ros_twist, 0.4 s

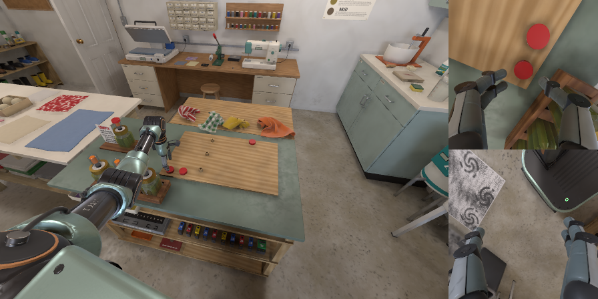R 51 -300 640, -18 -4 -98, 61 78 -14, 126, tips 0 -75 146, 12 74 147, -12 74 147. L 575 510 932, 0 0 -100, -84 -54 0, 52, tips 0 35 145, 12 -35 146, -12 -34 146. Base. Camera 129 31 1588, 67 26 -69, 37 -93 0

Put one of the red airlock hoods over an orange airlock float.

right_twist: {linear: {x: 0.000, y: 0.000, z: 0.000}, angular: {x: 0.00, y: 0.00, z: 0.00}}
right_gripper: {position: 0.126}
right_thumb: {thumb_x: 0.000, thumb_y: 0.000, thumb_z: 0.000}
right_index: {index_x: 0.000, index_y: 0.000, index_z: 0.000}
right_middle: {middle_x: 0.000, middle_y: 0.000, middle_z: 0.000}
left_twist: {linear: {x: -0.005, y: -0.002, z: -0.092}, angular: {x: 0.00, y: 0.00, z: -0.02}}
left_gripper: {position: 0.052}
left_thumb: {thumb_x: 0.000, thumb_y: 0.000, thumb_z: 0.000}
left_index: {index_x: 0.000, index_y: 0.000, index_z: 0.000}
left_middle: {middle_x: 0.000, middle_y: 0.000, middle_z: 0.000}
cmd_vel: {linear: {x: 0.000, y: 0.000}, angular: {z: 0.000}}
